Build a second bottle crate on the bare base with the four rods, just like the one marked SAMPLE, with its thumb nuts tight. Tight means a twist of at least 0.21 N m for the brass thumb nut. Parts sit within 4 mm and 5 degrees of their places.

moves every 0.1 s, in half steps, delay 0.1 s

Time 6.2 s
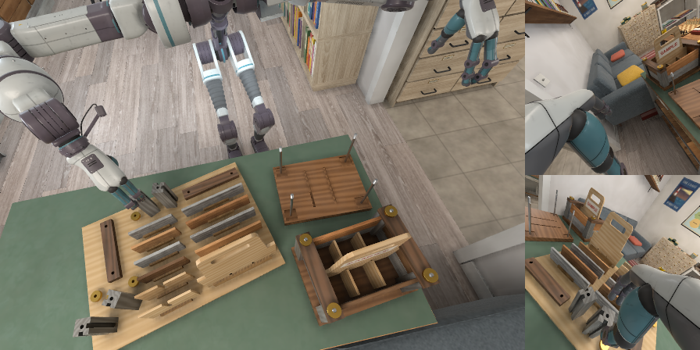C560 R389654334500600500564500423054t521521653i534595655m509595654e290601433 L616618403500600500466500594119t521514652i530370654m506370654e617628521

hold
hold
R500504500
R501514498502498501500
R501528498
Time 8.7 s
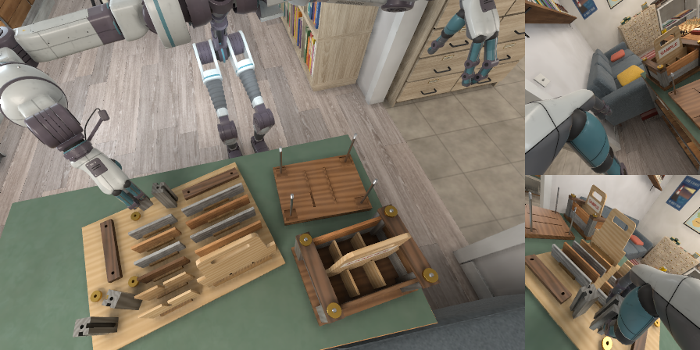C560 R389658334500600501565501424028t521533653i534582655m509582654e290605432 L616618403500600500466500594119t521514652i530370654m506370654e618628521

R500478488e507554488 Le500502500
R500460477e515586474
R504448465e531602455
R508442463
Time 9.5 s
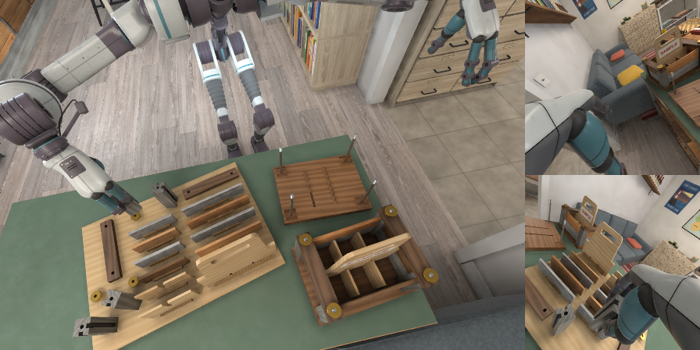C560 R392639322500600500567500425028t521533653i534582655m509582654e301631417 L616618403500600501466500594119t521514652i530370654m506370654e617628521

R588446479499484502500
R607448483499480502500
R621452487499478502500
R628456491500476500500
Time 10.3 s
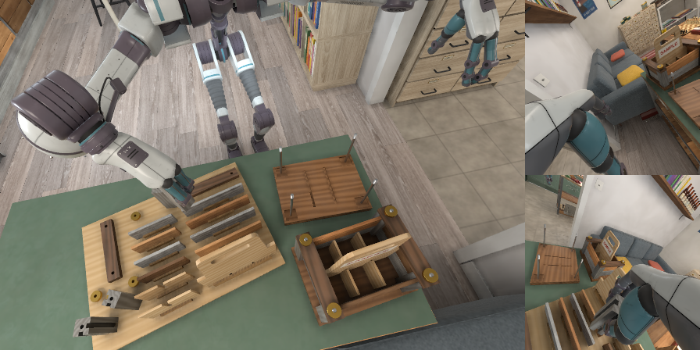C560 R441619316499600501587501450028t521533653i534582655m509582654e345637378 L616618403500600501466499594119t521514652i530370654m506370654e617628521

R629470501498476499500
R628474502500476500500
R625478503500476500500
R624480505498476499500e601472473
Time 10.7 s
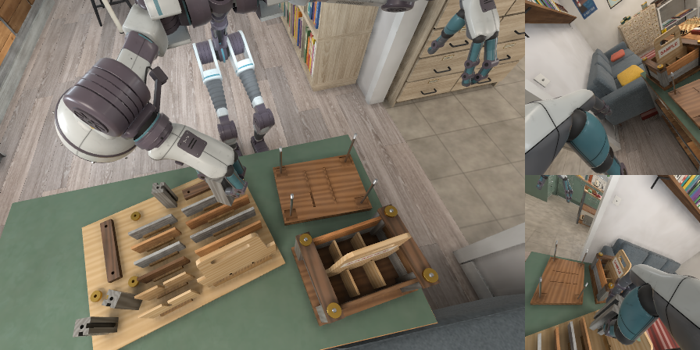C560 R469613317499600501594502467028t521533653i534582655m509582654e369632367 L616618403500600501466499594119t521514652i530370654m506370654e617628521

R621484507499478497500e595472479
R615488509499480497500
R612492510498482499500
R609498512498482499500
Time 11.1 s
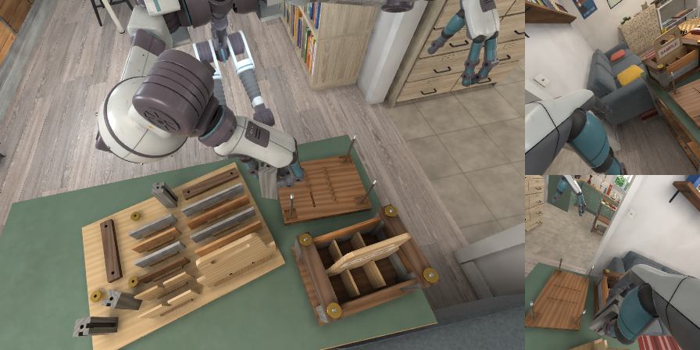C560 R495610318499600501599502483028t521533653i534582655m509582654e392626362 L616618403500600501466500594119t521514652i530370654m506370654e617628521

R603502514498484499500t506533489i497482494
R600506514498484499500
R595508516499484497500
R591514518499486497500
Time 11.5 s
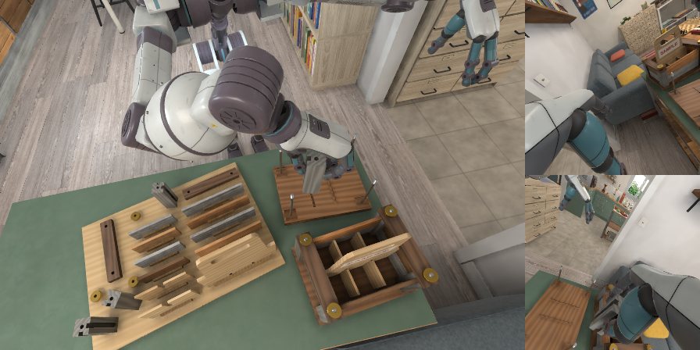C560 R518610321498600501600502496028t522533653i534582655m509581654e412622362 L616618403500600501466500594119t521514652i530370654m506370654e617628521

R587516518498488499500
R581518519498490499500
R577522519498490499500e555494513
R573526522498490499500e550496513
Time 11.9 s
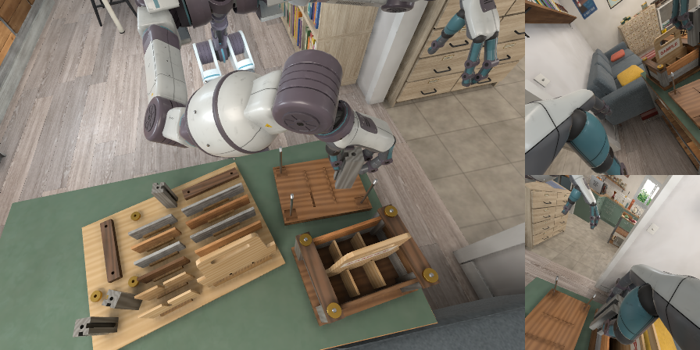C560 R536614325499600501600501505028t523533653i534582655m509581654e427620364 L616618403500600501466500594119t521514652i530370654m506370654e617628521

R568528523498492499500e548500514
R563530523499494497500e546504513
R559530522501494498500
R554532522500494500500t503533489m500486495
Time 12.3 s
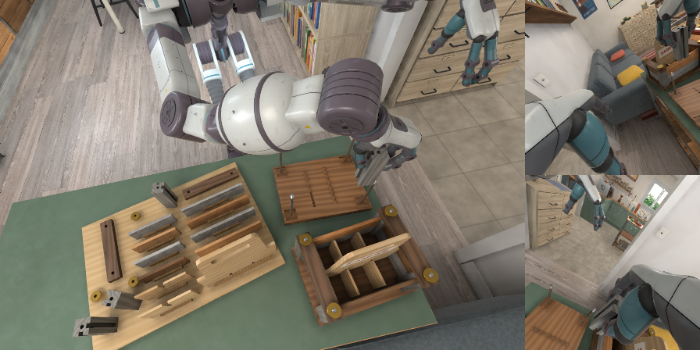C560 R551620330499600500599501511028t523533653i534582655m509581654e438619368 L616618403500600501466500594119t521514652i530370654m506370654e617628521

R548530521498494499500
R540526519
R525518512
R510508506
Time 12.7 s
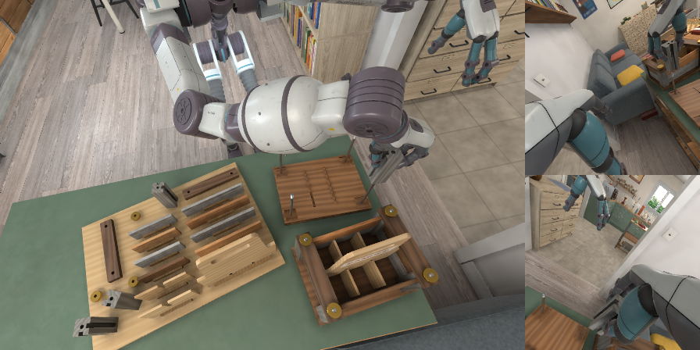C560 R561626334499600500599501515028t522533653i534582655m510581654e446621371 L616618403500600500466500594119t521514652i530370654m506370654e617628521

hold
hold
R500500500500498500500
hold
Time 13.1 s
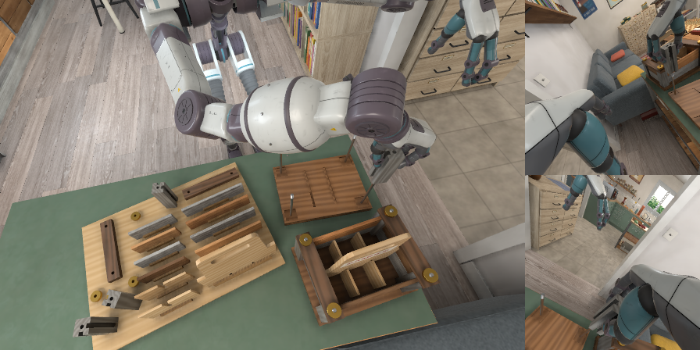C560 R562627334499600500599501515028t522533653i534582655m510581654e447621371 L616618403500600500466500594119t521514652i530370654m506370654e617628521

R500500500500496500500
R501502498498494499500
R501506498
R500512500
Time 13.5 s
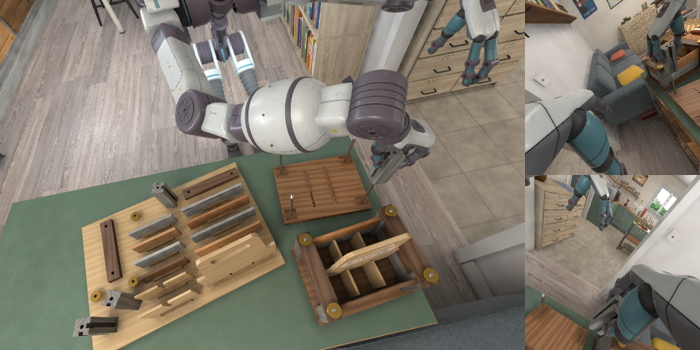C560 R562627334499600499598501518028t522533653i534582655m510581654e448621371 L616618403500600500466500594119t521514652i530370654m506370654e617628521

R500514500
R500514500
R500514500
R500514500
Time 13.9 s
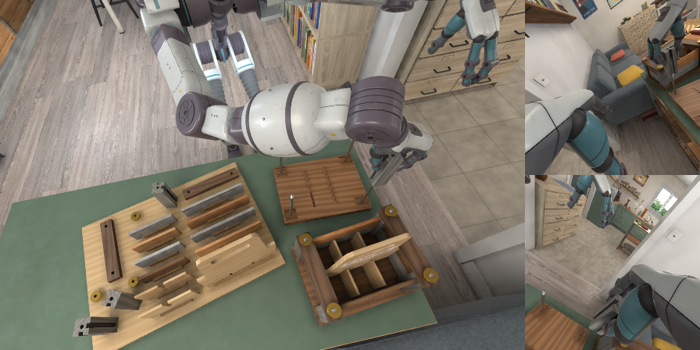C560 R562630334499600499598501518028t522533653i534582655m510581654e447623372 L616618403500600500466500594119t521514652i530370654m506370654e617628521

hold
R500502500
hold
hold
R500526500
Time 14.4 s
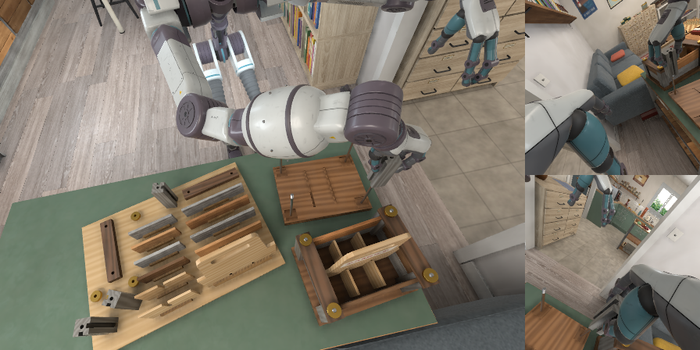C560 R562632334499600499598501518028t522533653i534582655m510581654e447624372 L616618403500600500466500594119t521514652i530370654m506370654e617628521

R499554502
R500576500
R502584501e484548504
R502592501e483550506
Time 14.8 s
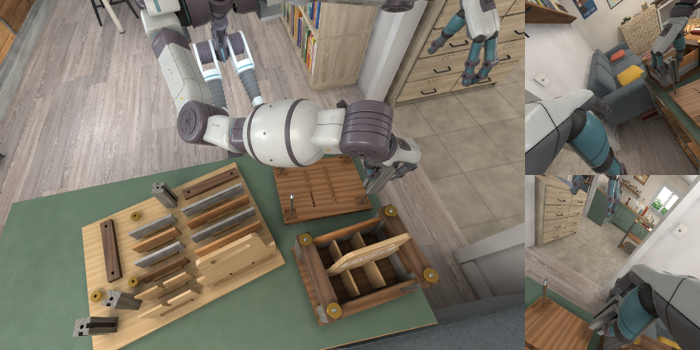C560 R562644334499600499598501518028t522533653i534582655m510581654e445631372 L616618403500600500466500594119t521514652i530370654m506370654e617628521

R499590502
R497576501
R500558500
R500538500502500501500
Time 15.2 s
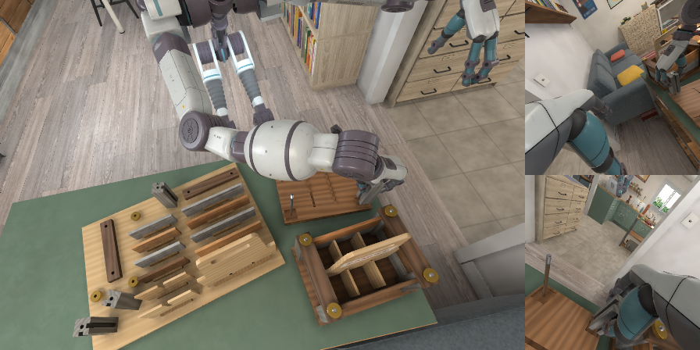C560 R562662334499600499598501518028t522533653i534581654m510581654e443642374 L616618403500600500466500594119t521514652i530370654m506370654e617628521

R499526502502500504500
R499514502
R499508502
hold
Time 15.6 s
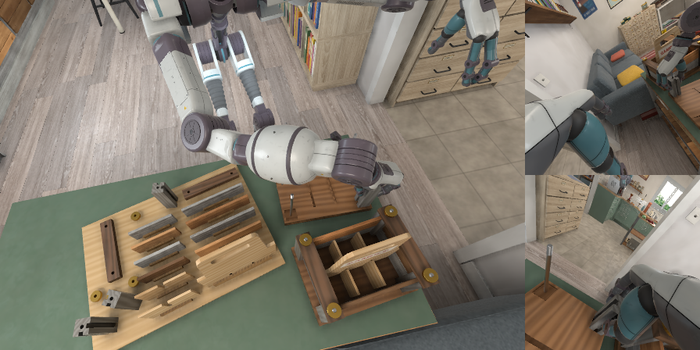C560 R562667334498600500598502518028t522533653i534581654m510581654e443644375 L616618403500600500466500594119t521514652i530370654m506370654e617628521

hold
R500506500
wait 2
R501504498
R502502497
R504502498500500500500
R504502498
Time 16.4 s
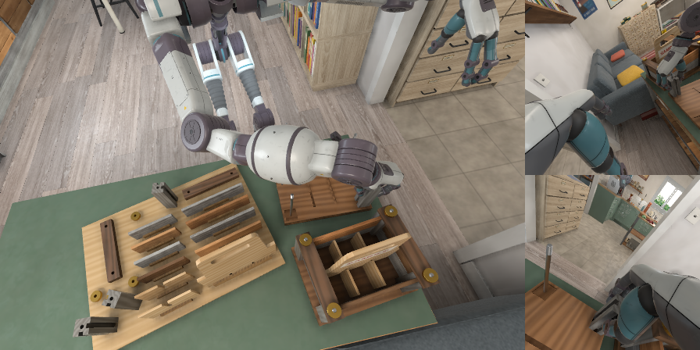C560 R562667334498600500598502518028t522533653i534581654m510581654e443644375 L616618403500600500466500594119t521514652i530370654m506370654e617628521

R504502498498500499500
R505500496498500496500
hold
R505502496
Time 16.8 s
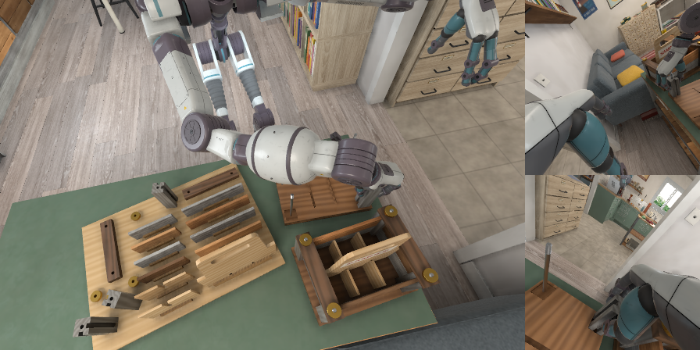C560 R562667334499600499598501518028t522533653i534581654m510581654e443644375 L616618403500600500466500594119t521514652i530370654m506370654e617628521

R504502498
R500504500
R497506501
R496508502
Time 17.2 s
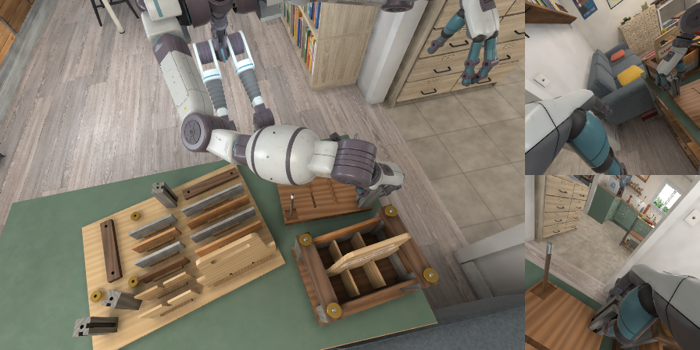C560 R563667334500600499598501518028t522533653i534581654m510581654e443645375 L616618403500600500466500594119t521514652i530370654m506370654e617628521

R496504502
hold
R499502502
hold
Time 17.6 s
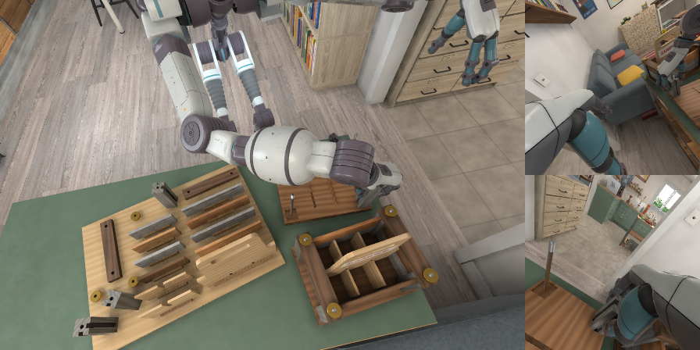C560 R562668334500600499598500518028t522533653i534581654m510581654e442646375 L616618403500600500466500594119t521514652i530370654m506370654e618628521

Rt502525493i498487496m499489496
Rt501509498i499495499m500496499
R500500500t500499500i500501500m500501500
hold
Ri500501500
Rt501500500m500501500
Rt500498500i500502500m500503500
Rt500494500i500507500m500507500
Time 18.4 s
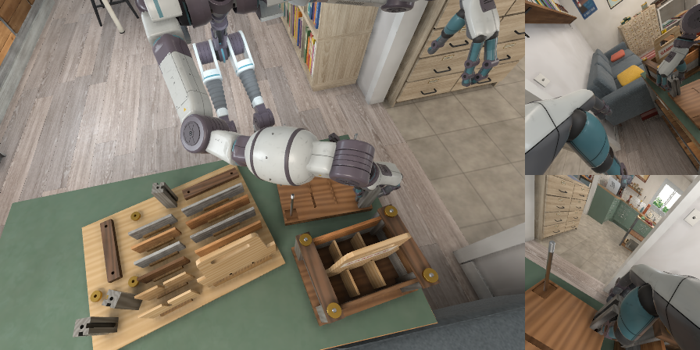C560 R562668334500600499598500518033t522530653i534584655m510583654e442646375 L616618403500600500466500594119t521514652i530370654m506370654e617628521

Rt500490500i500512500m500510500
Rt500494500i500508500
R500498500i500503500m499504500
R500478500
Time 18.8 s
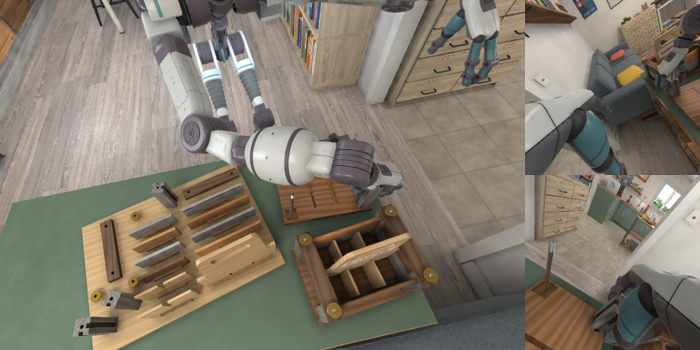C560 R562668334500600499598500518051t522522653i534594655m510593655e442646375 L616618403500600500466500594119t521514652i530370654m506370654e617628521

R500450500
R500422500
R500404500e510442487
R500388500e512430486
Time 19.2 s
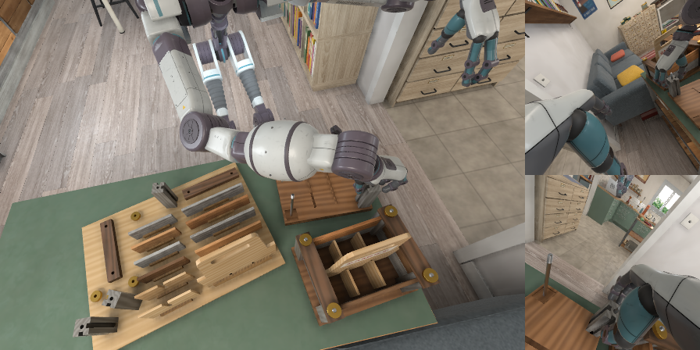C560 R562659334500600499598500518051t522522653i534593655m509594655e443641374 L616618403500600500466500594119t521514652i530370654m506370654e617628521

R498376499i500501500e516424488
R485376494500504500500m500501500e508426486
R468380484502508501500
R435404469502516501500
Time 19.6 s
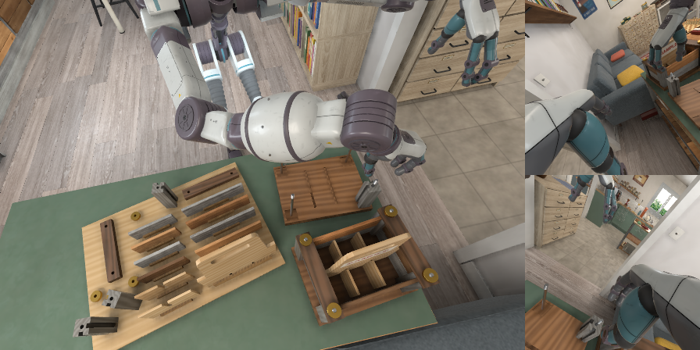C560 R561633334500600499599500517051t522522653i534594655m509594655e445625371 L616618403500600500466500594119t521514652i530370654m506370654e617628521

R408434456500522500500t500499500
R388462446500528500500
R383480443502530501500
R383492443502528501500e399512479
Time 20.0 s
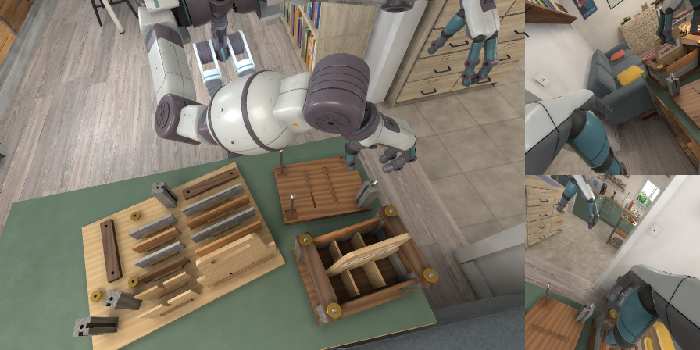C560 R542617325500600499600500501052t522522653i534594655m509594655e432620366 L616618403500600500466500594119t521514652i530370654m506370654e617628521

R381496445500528500500
R380500444499530502500
R380500444502530501500
R381500445502528501500
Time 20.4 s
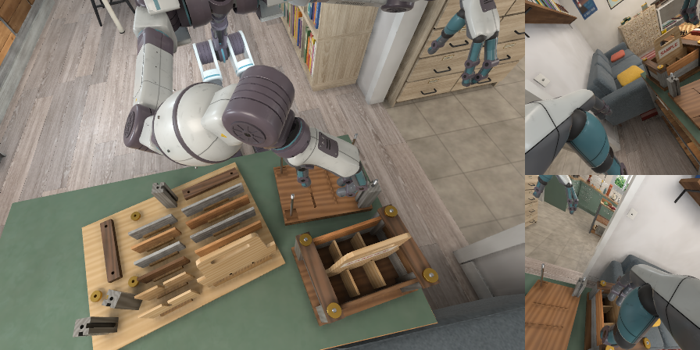C560 R516615313500600499598500479052t522522653i534594655m509594655e410624362 L616618403500600500466500594119t521514652i530370654m506370654e617628521

R383500443502528501500
R383502443501530503500e415500504
R381500445499530502500
R380498444500530500500
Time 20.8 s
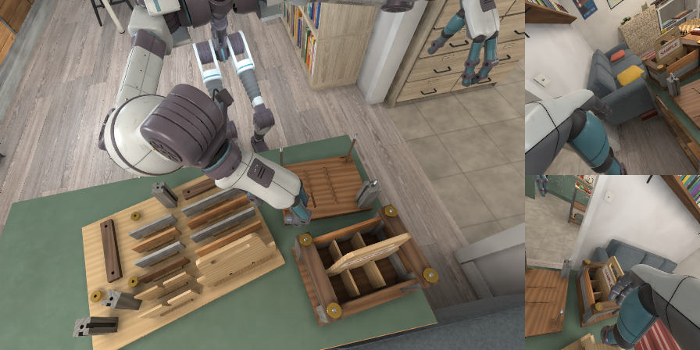C560 R490616301500600500591501457052t522522653i534594655m509594655e391626362 L616618403500600500466500594119t521514652i530370654m506370654e617628521

R380500444500530500500
R381502445499528502500
R381502445499528502500
R381500445500530500500e436490514
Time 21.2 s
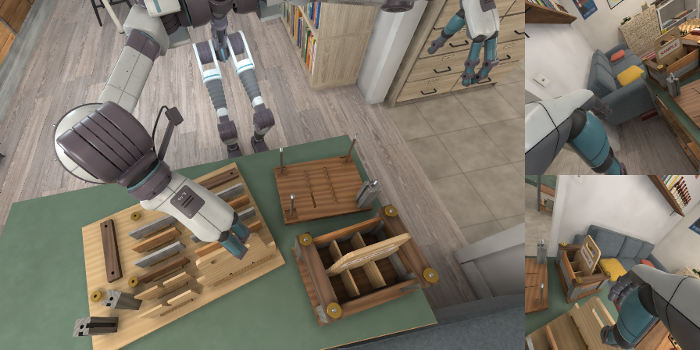C560 R464616289500600500579500438052t522522653i534594655m509594655e375627365 L616618403500600500466500594119t521514652i530370654m506370654e617628521

R380498444500530500500e438486515
R380498444499530502500e445486515
R380500444499530502500i500501500m500501500
R383500443499530502500
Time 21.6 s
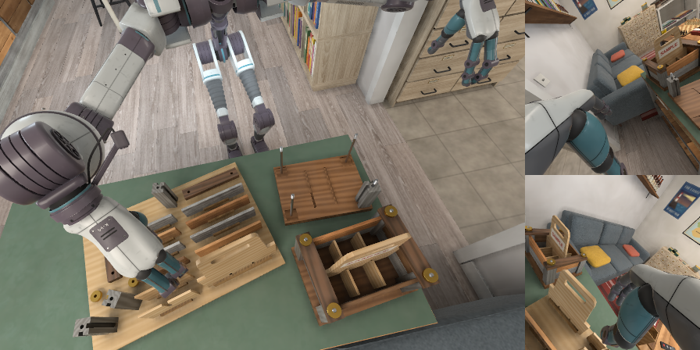C560 R438615277500600501563500422052t522522653i534594655m509594655e362625368 L616618403500600500466500594119t521514652i530370654m506370654e617628521

R383500443499530502500
R381500445499528502500
R381502445499528502500
R381504445499530502500e472476509
